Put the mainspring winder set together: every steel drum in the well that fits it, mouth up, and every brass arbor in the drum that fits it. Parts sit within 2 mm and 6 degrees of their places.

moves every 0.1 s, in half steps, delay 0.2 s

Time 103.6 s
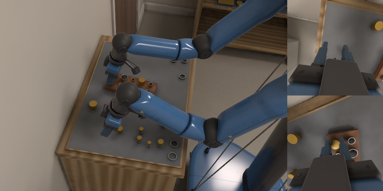C552 R476756471479597506531501595025e567710479 L476744403466594505516500599041e567723388

R502486504 L494500514499502498505
R504460507 L484502539500504496500
R511452530 L472506565500506496500
R524464566501500502500 L464508586498508496500
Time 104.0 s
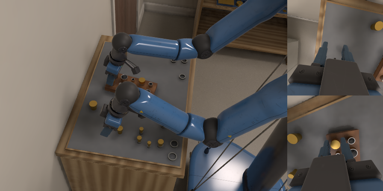C552 R476754472479597506531501595031e567710479 L475745405467594506517500599041e565722390

R533482591502500504509 L461508597497508495500
R536490600502500504500 L460506600499510494500
R537496602502500504500 L458510596500510496500
R537496598502500504500 L462518590500508496500
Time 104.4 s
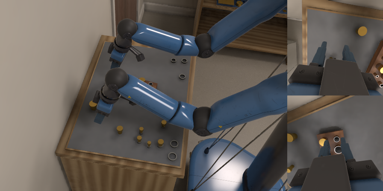C552 R482747486476597507531501595031e572716487 L467747424472596506523501597046e555713400

R536496596502500504500 L470528570500508496500
R537496598504500505500 L482538545500508496500
R537496598504500505500 L491534522499506498500
R537494598502502504500
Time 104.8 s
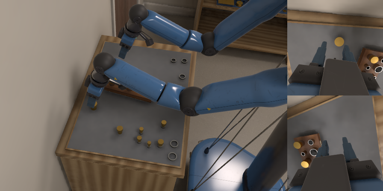C552 R489746506474596507531501595040e578720493 L460751441476597507528500596046e548704407

R537494598502502504500 L500502500
R536496596503500505500 L502500499502500499500
R532496587503500505500
R527496574
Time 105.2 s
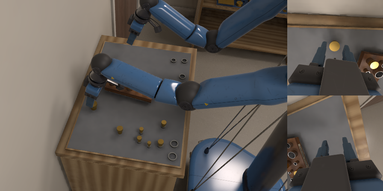C552 R498745530470595509531500595040e586723503 L459755443477597507531500595046e546701409

R518498551501500502500
R508498521
hold
R499498498
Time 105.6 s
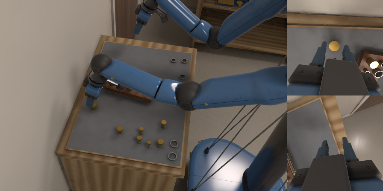C552 R503744544468594510531501595040e588723507 L459755444477597508531500595046e546701408

hold
L500506500
L500518500
L499526498
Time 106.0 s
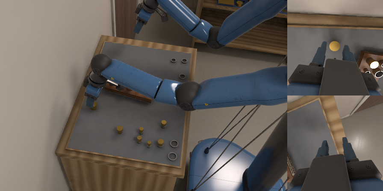C552 R503744544468594510531500595040e588723507 L459755443477597508531500595046e546701408

L501526497
L502520499
hold
hold
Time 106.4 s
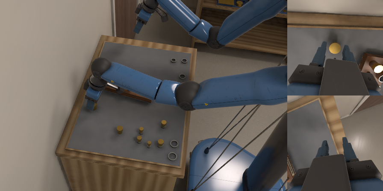C552 R503744544468594510531500595040e588723507 L459760443477597508531500595046e546701408

L500498500498500501479
hold
hold
hold
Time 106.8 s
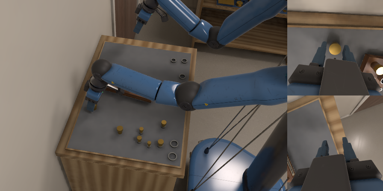C552 R503744544468594510531500595040e588723507 L459762443477597507531501595046e546701409

hold
hold
L502496499
L502478499
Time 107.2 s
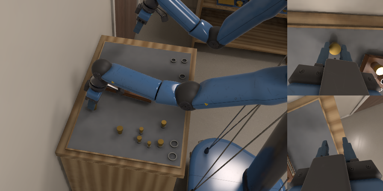C552 R503744544468594510531500595040e588723507 L459761443477597507531500595032e546701409

L502456504501500502490
L512438516
L528432531501500502500
L544446550502500504500
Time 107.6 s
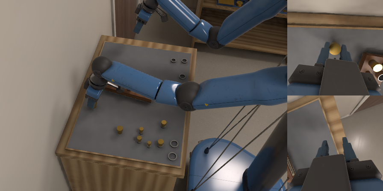C552 R503744544468594510531500595040e588723507 L459755444476597507531500595031e547702409

L556466564502500504500
L562482572500500504500
L563492574501500506500
L565500573503500505500
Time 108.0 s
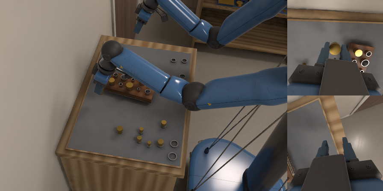C552 R503744544468594510531500595040e588723507 L468746453474596508531500595031e552706412

L562500572503500505500
L556504564
L545510551502500504500
L530518534503502505500
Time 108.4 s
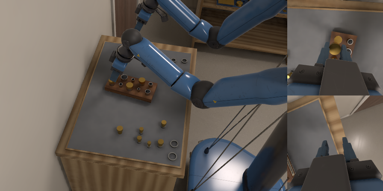C552 R503744544468594510531500595040e588723507 L483745472470595509531500595031e563711420

L519522520
L508514507501500502500
hold
L500498500
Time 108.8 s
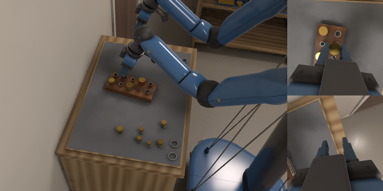C552 R503744544468594510531500595040e588723507 L489749478467594510531500595031e567713421

hold
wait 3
L503504501
L503508501497500499500
L504508500
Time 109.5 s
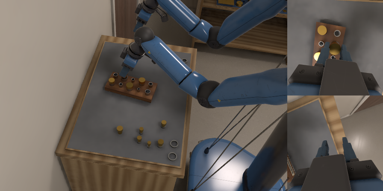C552 R503744544468594510531500595040e588723507 L489750478467594511531500595031e567713421

hold
L502502499499500498500
L498502501497500495500
L498506501497500490500
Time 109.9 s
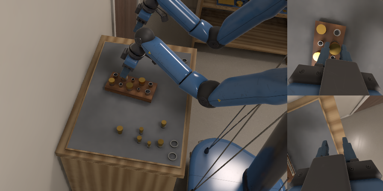C552 R503744544468594510531500595040e588723507 L490751478467594509531501595031e568713421

L500512500497500490500
L498518501498500492500
L500520500497500490500
L500512500
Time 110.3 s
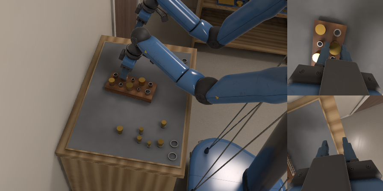C552 R503744544468594510531500595040e588723507 L489754479474596507531501595031e565710422

hold
hold
L502500499500500500514
L502500499500500500506
hold
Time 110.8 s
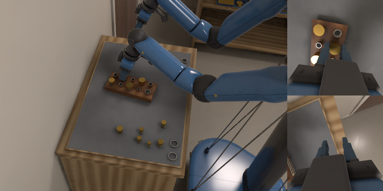C552 R503744544468594510531500595040e588723507 L489756479477597506531501595031e563708423

hold
L501494497
L500472491
L498454479
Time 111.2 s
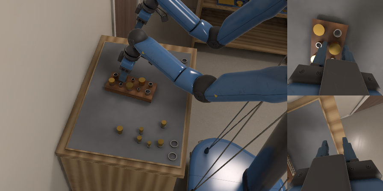C552 R503744544468594510531500595040e588723507 L489756479477597506531501595037e563709423

L499462443
L499482407
L498494392
L497498390
